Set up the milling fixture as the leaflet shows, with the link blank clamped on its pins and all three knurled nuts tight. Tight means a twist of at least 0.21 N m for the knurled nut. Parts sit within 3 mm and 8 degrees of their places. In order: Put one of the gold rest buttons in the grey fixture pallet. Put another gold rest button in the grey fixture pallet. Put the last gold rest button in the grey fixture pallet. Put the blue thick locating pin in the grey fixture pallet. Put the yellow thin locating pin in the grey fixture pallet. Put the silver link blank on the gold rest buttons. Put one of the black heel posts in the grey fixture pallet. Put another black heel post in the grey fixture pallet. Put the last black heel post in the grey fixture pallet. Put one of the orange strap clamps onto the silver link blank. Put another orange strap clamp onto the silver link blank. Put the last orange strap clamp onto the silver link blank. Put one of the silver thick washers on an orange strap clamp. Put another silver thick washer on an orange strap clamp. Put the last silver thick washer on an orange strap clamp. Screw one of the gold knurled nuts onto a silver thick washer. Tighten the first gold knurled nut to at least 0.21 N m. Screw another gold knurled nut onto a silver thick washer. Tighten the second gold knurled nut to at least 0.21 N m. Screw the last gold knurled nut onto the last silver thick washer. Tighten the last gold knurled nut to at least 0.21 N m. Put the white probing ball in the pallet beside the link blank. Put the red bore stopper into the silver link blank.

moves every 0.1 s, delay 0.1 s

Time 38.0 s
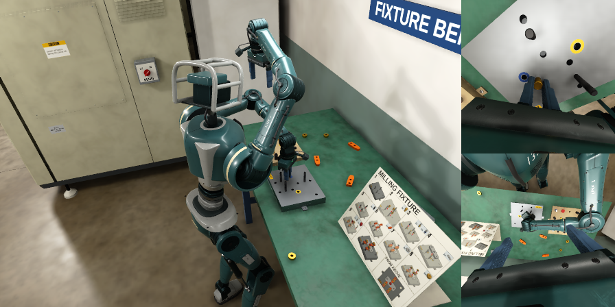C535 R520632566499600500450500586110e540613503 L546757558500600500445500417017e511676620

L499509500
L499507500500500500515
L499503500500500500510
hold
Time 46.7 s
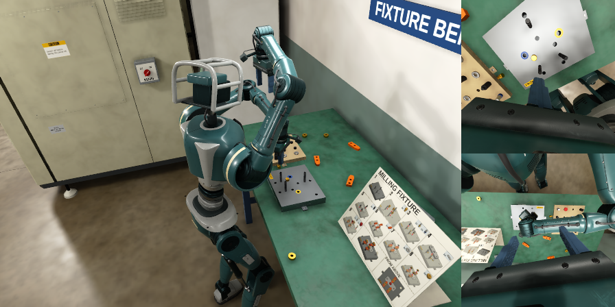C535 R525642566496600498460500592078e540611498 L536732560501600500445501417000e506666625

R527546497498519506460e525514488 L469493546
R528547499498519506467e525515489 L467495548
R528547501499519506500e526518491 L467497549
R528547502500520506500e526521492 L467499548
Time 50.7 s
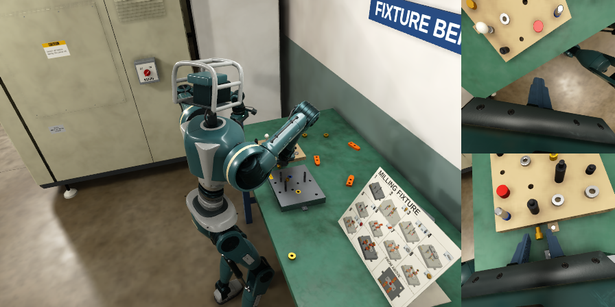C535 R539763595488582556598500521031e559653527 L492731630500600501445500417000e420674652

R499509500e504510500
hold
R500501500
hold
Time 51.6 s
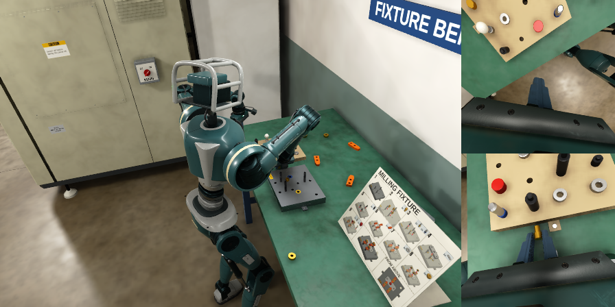C535 R538766595488582556598500521017e561658528 L492731630500600501445500417000e420674652

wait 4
Re504502496
Re507506494
Re508507493
Re507508494
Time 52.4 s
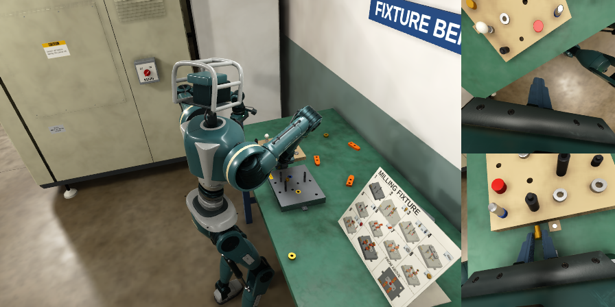C535 R538766595488582556598500521017e562659526 L492731630500600501445500417000e420674652

Re507509494
Re508508492
Re508509492
Re507508493
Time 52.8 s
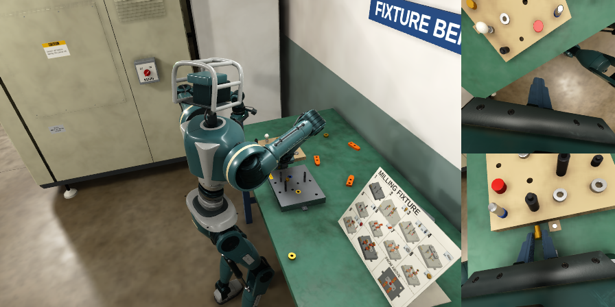C535 R538766595488582556598500521017e565662523 L492731630500600501445500417000e420674652

hold
hold
hold
R501489500498504499500
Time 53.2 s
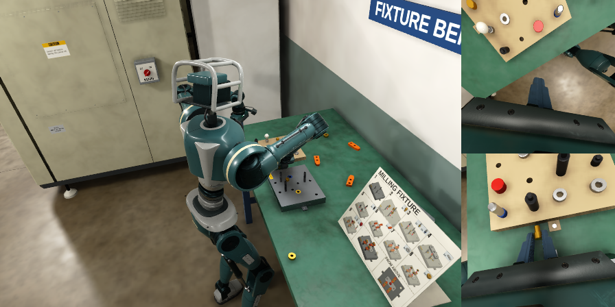C535 R539766595488582556598500521017e567663521 L492731630500600501445500417000e420674652

R502478498495510499500
R503475494490518499500
R504479490486524500500e451448526
R505482489486526500500e438450528
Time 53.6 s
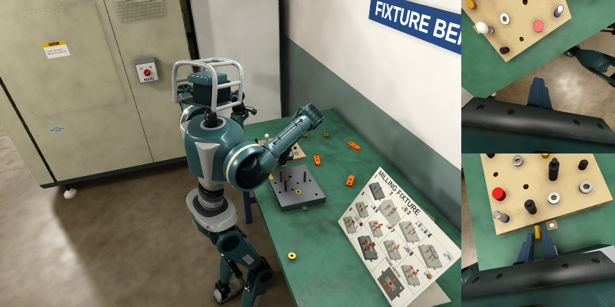C535 R539759594495586551600501507017e560652525 L492731630500600501445500417000e421674652

R505486489488522500500e447464521
R504490489491518501500e472481508
R504493489492516502500e502495495
R503494488492515502500e519502487
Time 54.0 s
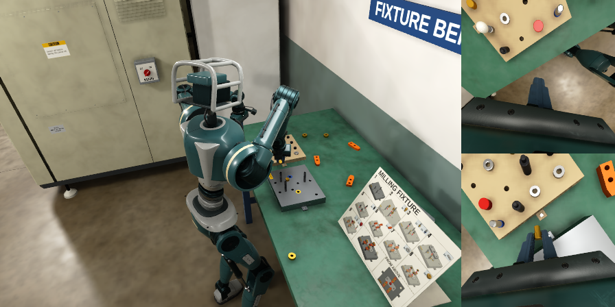C535 R541753590509593535597500476017e542637533 L492731630500600501445500417000e421674652

R503492485490519504500e529508482
R504490477487527507500e539515475
R506489470484534510500e541518472
R506492466484538513500e538521471
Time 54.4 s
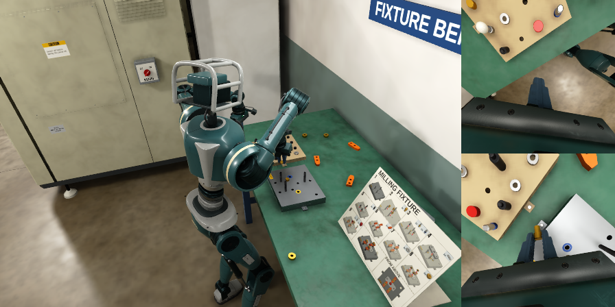C535 R543750583511598518586500449017e552639526 L492731630500600501445500417000e420674652

R504495465486538515500e532519471
R503497465488538517500e527515469
R502498467490537518500e528519463
R503499469493538519500e529522455
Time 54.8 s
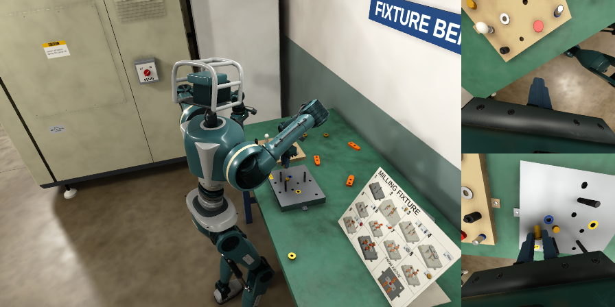C535 R544747568493600497546501411017e566646513 L492731630500600501445500417000e420674652

R503499471496538520500e529527445
R503499473498538520500e524527439
R503500473501538520500e519533430
R504500475504538520500
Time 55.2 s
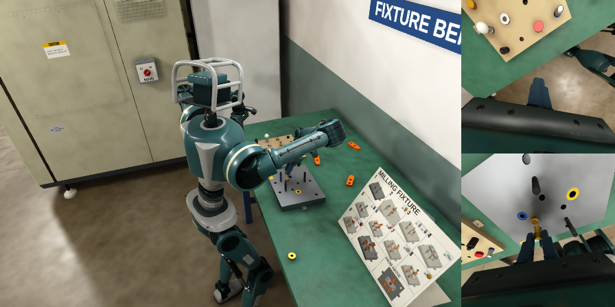C535 R545747556464593503492500400017e577657491 L492731630500600501445500417000e420674652

R505501476507538519500e501534421
R506503477510537518500
R507507479510533515500
R507511485507522509500
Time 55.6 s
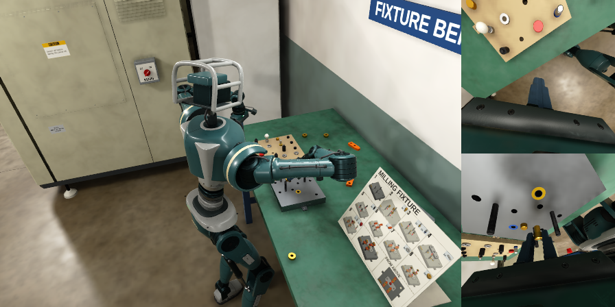C535 R547748545450579536441500419017e577671458 L492731630500600500445500417000e420675652

R505513491504512504500
R502509496
hold
hold
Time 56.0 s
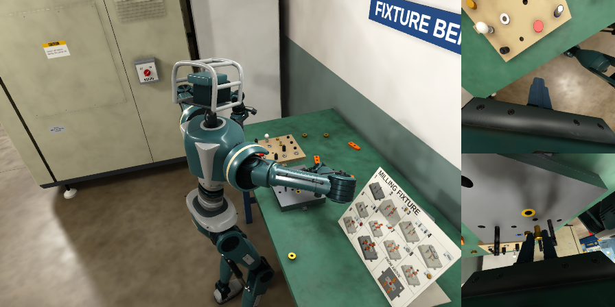C535 R549752541453571553425500434017e573677446 L492731630500600501445500417000e420675652

R501504499499500498500
R502508498499500496500
R502509499e501504501
R501508499e499507500
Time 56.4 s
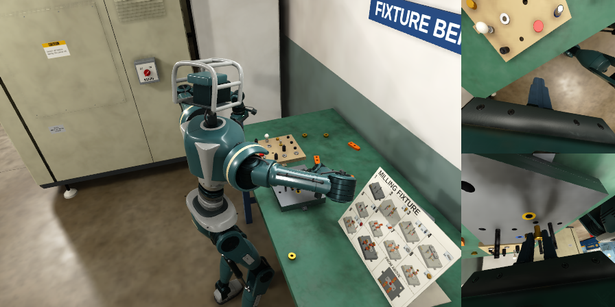C535 R549754540455573552425501434017e573677446 L492731630500600501445500417000e420674652

R500506499e499507499
R500502500
hold
hold
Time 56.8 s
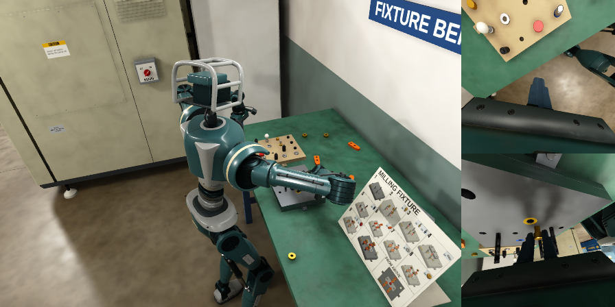C535 R549756540456573552425502434017e573679446 L492731630500600501445500417000e421674652

R501501499
R501502499
R501504498
R501505499
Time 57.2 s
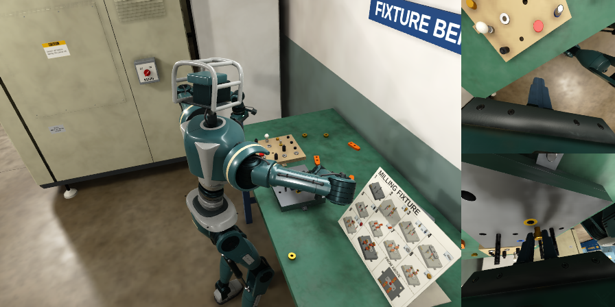C535 R549756540456573552425502434017e573679446 L492731630500600501445500417000e421674652

R500505499
R500504499499500500515
R500503499499500500510
R500502500
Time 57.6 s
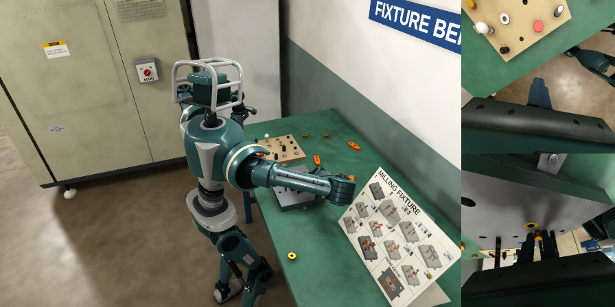C535 R550758540456573552425502434020e573680446 L492731630500600501445500417000e421674652

hold
hold
hold
R500488500 L510504505500500500532
R501477500499503499500 L521508510
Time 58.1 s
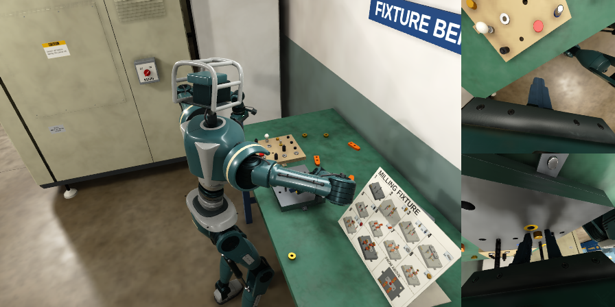C535 R550759540456574551425501434026e573680447 L492731630500600501445500417000e421674652

R504471499496511496500 L528510514
R505471498492520495500e495464494 L530509516
R506469496490525494500e493464493 L531509518
R508469492488527495500e491478488 L533511519
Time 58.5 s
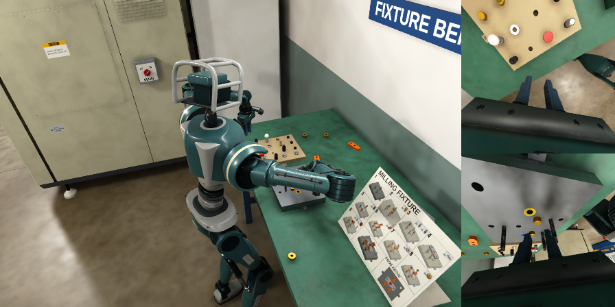C535 R551748539467578553416501446026e571671443 L503735635500600500445500417031e431673654

R511469488487529496500e490494483 L536512520
R516470479485532497500e489500482 L540513521
R519473469483535498500 L543514524
R521480462482537500500 L544516525e543503498
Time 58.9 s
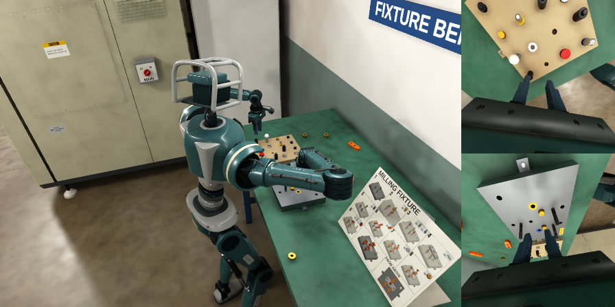C535 R555735534493589545401500483026e567665437 L518740643499600500445500417032e445673656

R521490458482537502500 L545518525e545503495
R521497454483537505500e489500487 L541522522
R520500453483537508500 L535523519
R518501455485535509500 L524522513
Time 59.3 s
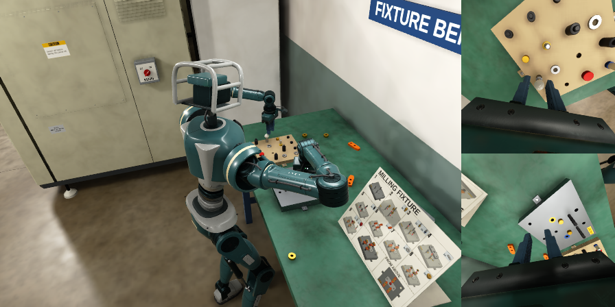C535 R563729516508597522406500535026e562665431 L536748652499600500445500417032e463675654

R517503458486533510500 L515520508
R514504466490524508500 L507513504
R510507477495513505500
R505506487
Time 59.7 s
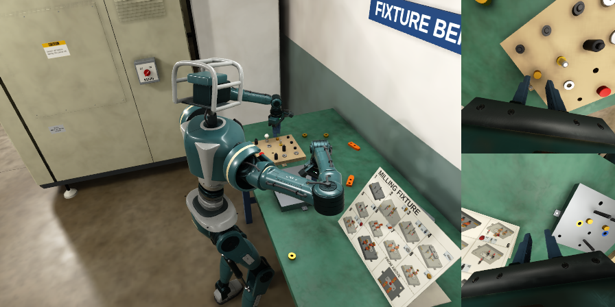C535 R570729500501600501431500572026e558667425 L543755656499600500445500417032e471679651

hold
R500501499
hold
hold
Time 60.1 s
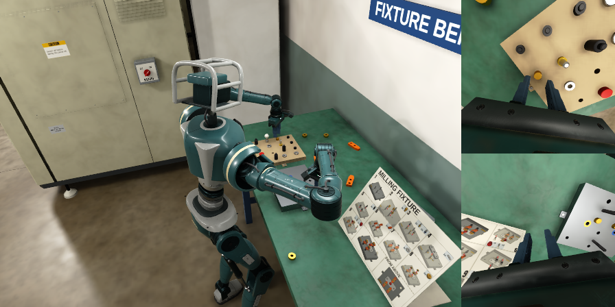C535 R571731496499600500434500575026e556669423 L543756656500600501445500417032e471679651

L502505499
L504513499
L503516499
L501513499
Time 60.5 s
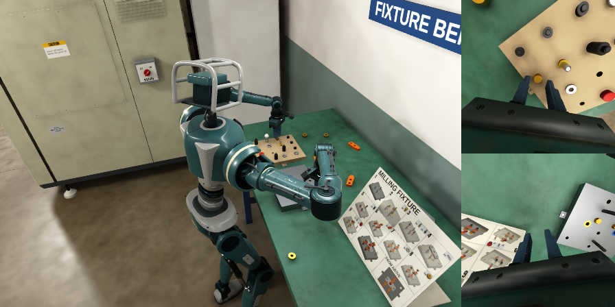C535 R571731496499600500434500575026e556669423 L544759656500600501445500417032e472680651

L500509499
L500508499
L500506500
hold
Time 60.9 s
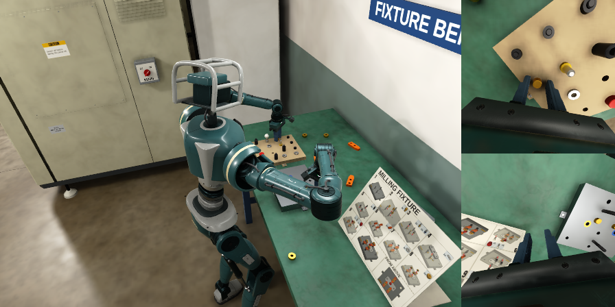C535 R571731496499600500434500575026e556669423 L544763655500600500445500417032e473683650

hold
L500500500500500500468
hold
hold
hold
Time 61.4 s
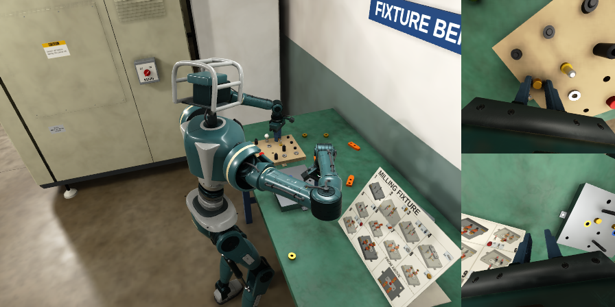C535 R571731496499600500434500575026e556669423 L544763655500600501445500417024e474683650

hold
hold
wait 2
L500486499
L501472496
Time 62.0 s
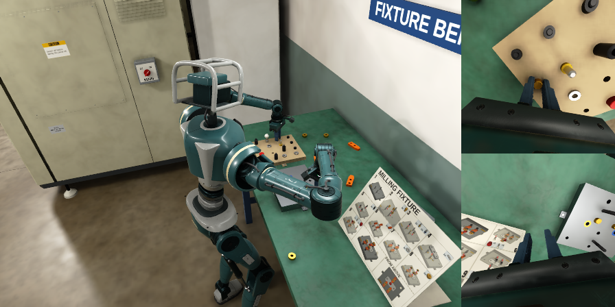C535 R571731496499600500434500575026e556669423 L544763655500600501445500417017e474683650

L503464482500499500500
L506466468500497500500
L508473455500496500500
L508482448499496500500e513487495
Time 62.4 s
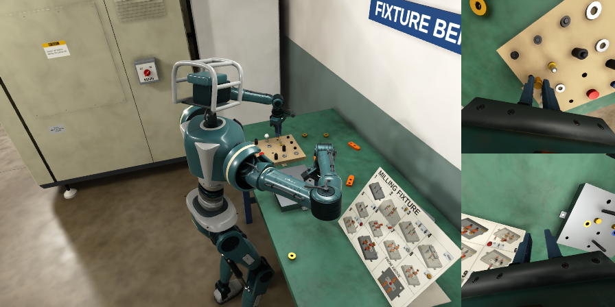C535 R571731496499600500434500575026e556669423 L545750648500600501446501416017e472678651

L508489443499496501500
L509493442500496501500
L509497441500496500500
L509498442499496499500
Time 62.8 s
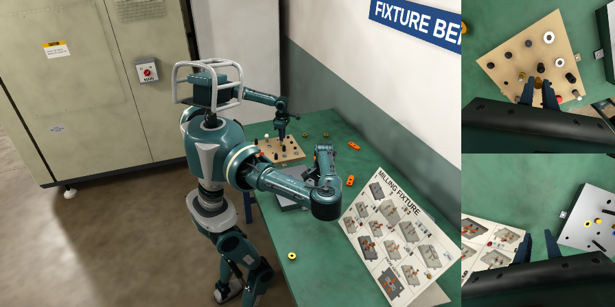C535 R571731496499600500434500575026e556670423 L548745626499600501451500413017e479674648

L508499442499497500500
L507499442500497500500e530496481
L507500442500496500500
L507500442500496500500
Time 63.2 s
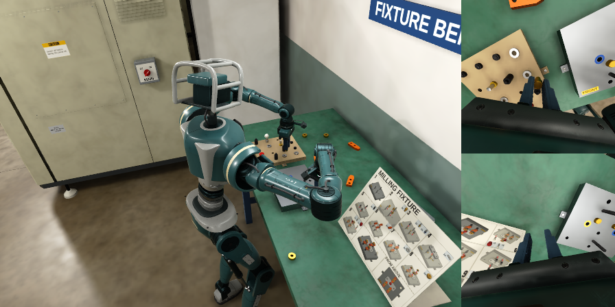C535 R571731496499600500434500575026e556670423 L551744602500600501456501410017e490673641

L507500442499496500500
L507500441499496500500
L508502442500496500500e530501467
L508505443500496500500e531501461
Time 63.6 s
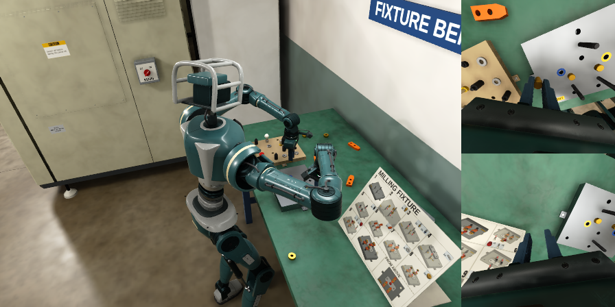C535 R571731496499600500434500575026e556669423 L554744577500600500461500408017e503674630

L509509447500496500500
L508514453499497500500
L506517468499498499500
L503518483
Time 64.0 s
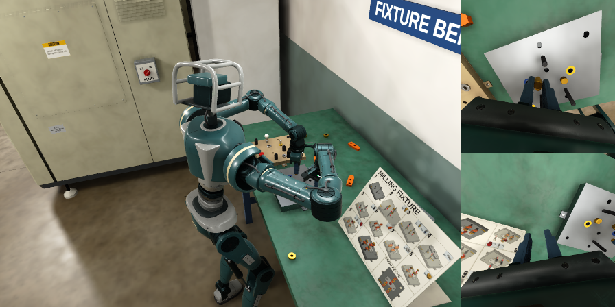C535 R571731496499600500434500575026e556670423 L557748555499600501466500406017e514676614

L501512494
hold
hold
hold
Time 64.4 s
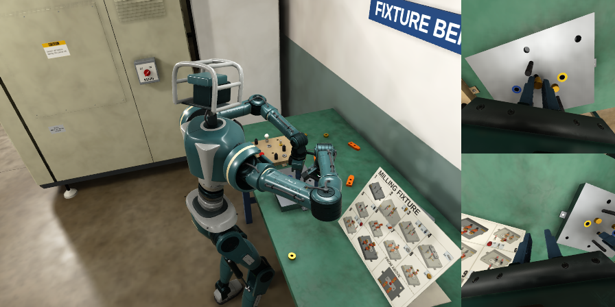C535 R571731496499600500434500575026e556670423 L557753550500600500467500406017e516680610

L500502502
L500504504
L500505503
L500506501
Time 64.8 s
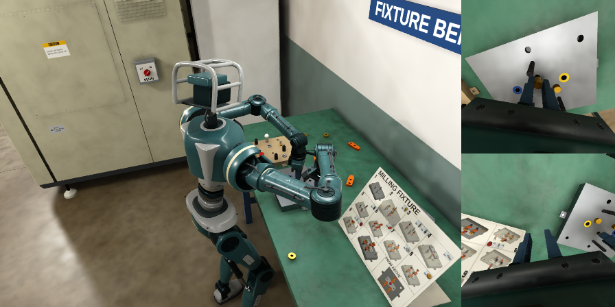C535 R571731496499600500434500575026e556670423 L557754551500600500467500406017e516680611

L500507500
L499507500
L500505500
hold
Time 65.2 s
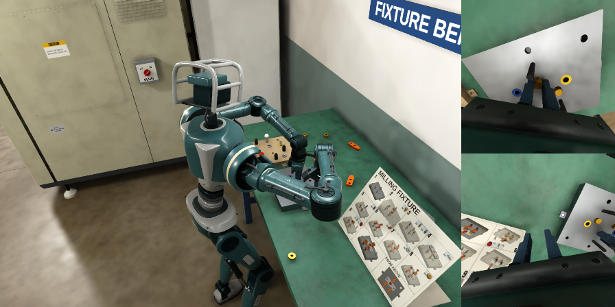C535 R571731496499600500434500575026e556670423 L557757551500600500467500406017e515682611

hold
hold
L500504500
L500508500
L500509500
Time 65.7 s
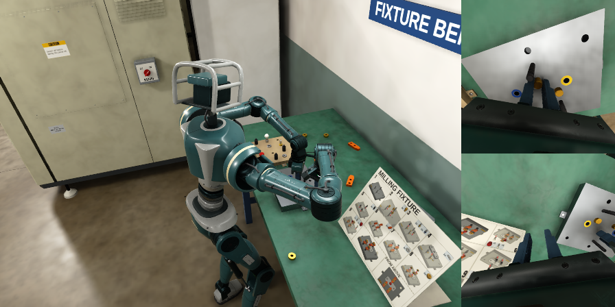C535 R571731496499600500434500575026e556670423 L558758551500600500467500406017e516682610

L499506500500500500515
L499503500500500500510
hold
hold
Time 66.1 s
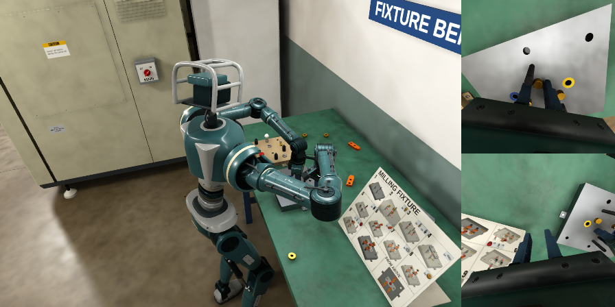C535 R571731496499600500434500575026e556670423 L557760551500600500467500406027e516684610

hold
hold
L501489501500499500500e500490501
L499477503500498500500
L491473513500494500500
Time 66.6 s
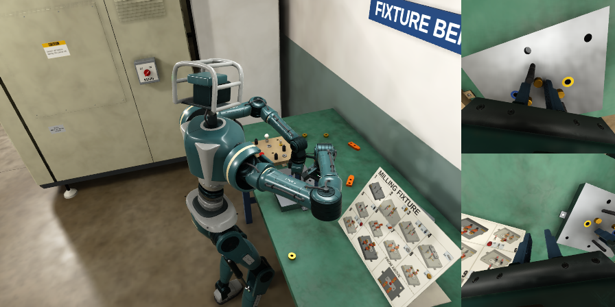C535 R571731496499600500434500575026e556670423 L558757552500600500468500405027e516683610

L482478525500491500503
L475487536500489500500
L471496541500488501500
L469500543500488501500e468493539
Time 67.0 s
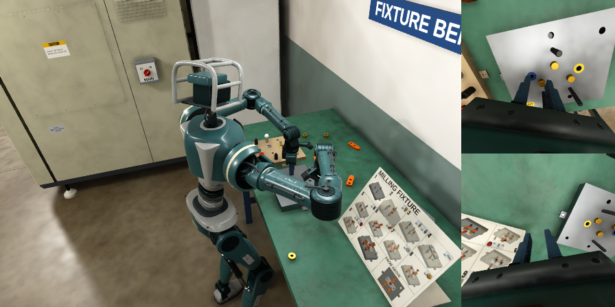C535 R571731496499600500434500575026e556669423 L550750563500600500481500402030e510677621

L469500543500488500500e465492537
Re501503500 L469500544500488500500e461493534
L470500546501488501500
L470499545501488501500
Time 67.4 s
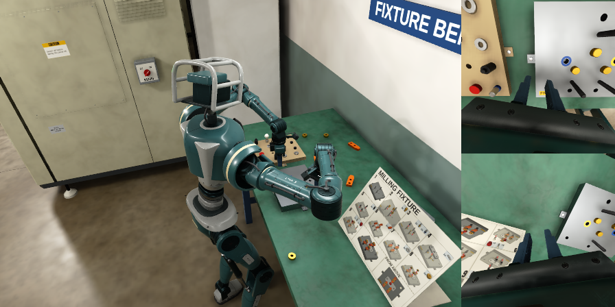C535 R571731496499600500434500575026e556669423 L537750582500600500498500400030e495674637

L470498544500488501500
L471500541500489500500
L474501537500490500500
L481504526500493501500e471499510
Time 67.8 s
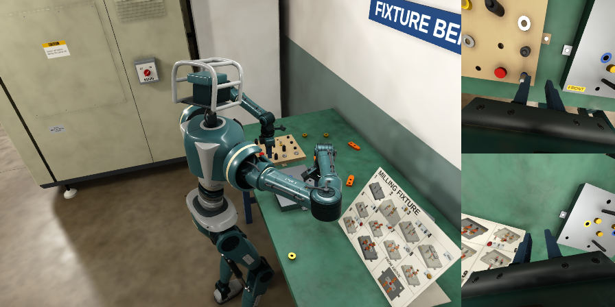C535 R571731496499600500434500575026e556670423 L525749600500600500515500401030e476673649

L488507516
L495505507
L498503503501500500500
hold
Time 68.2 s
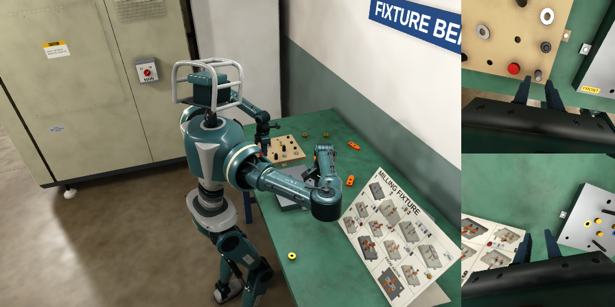C535 R571731496499600500434500575026e556670423 L521751606499600500519500402030e467674653

hold
L500507498
L499515498
L499518498
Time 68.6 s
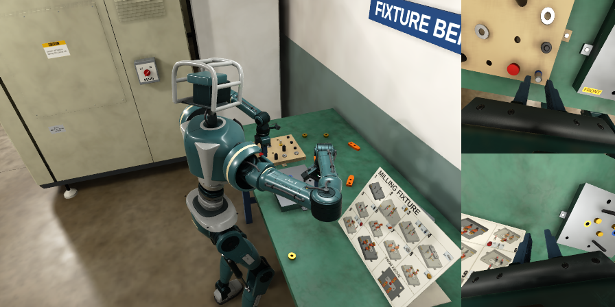C535 R571731496499600500434500575026e556670423 L521753605499600501519501402030e467674653

L500515499
L501512499
L501509500
hold
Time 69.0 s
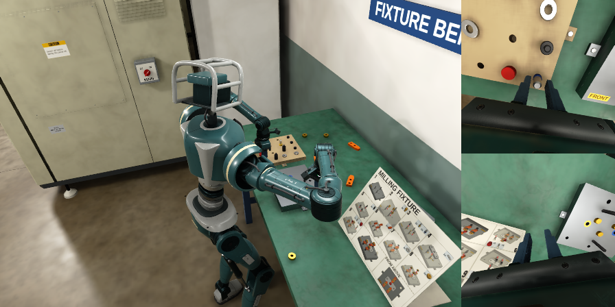C535 R571731496499600500434500575026e556670423 L521759605499600501519501402030e469677652

L500501500
hold
L500500500500500500470
L500500500
hold
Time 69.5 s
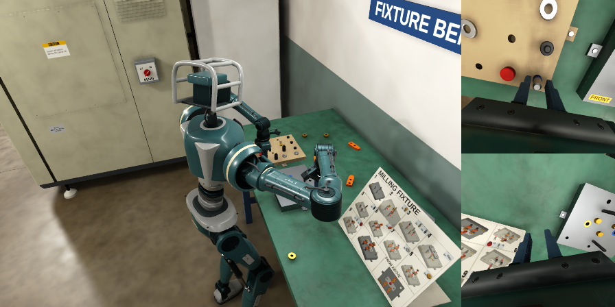C535 R571731496499600500434500575026e556670423 L521760605500600501519501402026e469678652

hold
hold
hold
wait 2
L500487499
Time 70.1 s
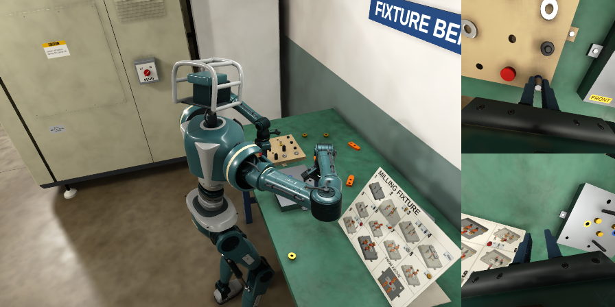C535 R571731496499600500434500575026e556670423 L521760605499600501519501402015e469678652

L503475496499499500500
L513472482499493500500e515485495
L524477467500486500500
L532486457501483501500
